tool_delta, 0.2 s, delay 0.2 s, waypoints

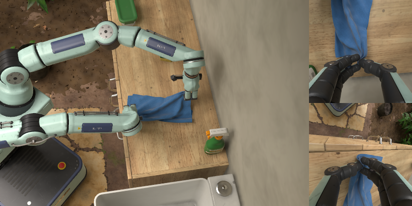R -86 1658 746, -1 87 49, -17 -48 86, 0, tips 0 -6 173, 15 9 176, -15 9 176. L 171 1590 838, 2 100 0, -11 0 99, 0, tips 0 6 173, 15 -10 176, -15 -10 177. Camera 2509, 1 90 44, 100 -1 0

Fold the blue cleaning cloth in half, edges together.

R499498499500500500500t500520489i500481491m500483492 L507474474500502500500t500480489i500519491m500519491
